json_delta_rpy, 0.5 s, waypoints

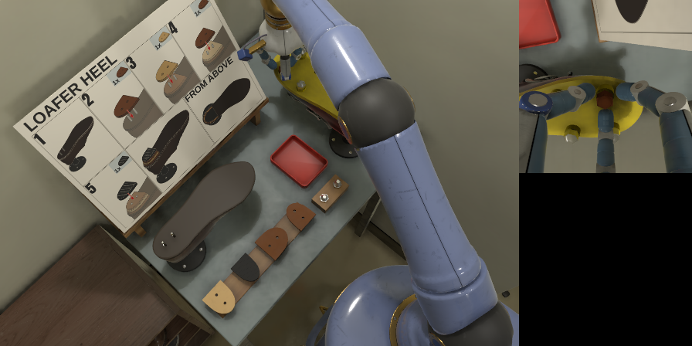R 619 -227 156, -1 0 -100, 76 -65 -1, 26, tips 0 -21 146, 18 11 147, -18 11 147. Base. Camera 206 227 1008, 30 -26 -92, -74 -68 -5

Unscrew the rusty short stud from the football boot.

{"arm": {"position": {"x": 0.1, "y": 0.1, "z": 0.0}, "rotation": {"roll": 0.0, "pitch": 0.0, "yaw": 0.1}, "grip": 0.00, "thumb": {"thumb_x": 0.0, "thumb_y": 8.4, "thumb_z": 0.1}, "index": {"index_x": -7.8, "index_y": -4.6, "index_z": 0.2}, "middle": {"middle_x": 7.9, "middle_y": -4.7, "middle_z": 0.2}}, "base": {"forward": 0.1, "left": -0.2, "turn_left": 0.0}}
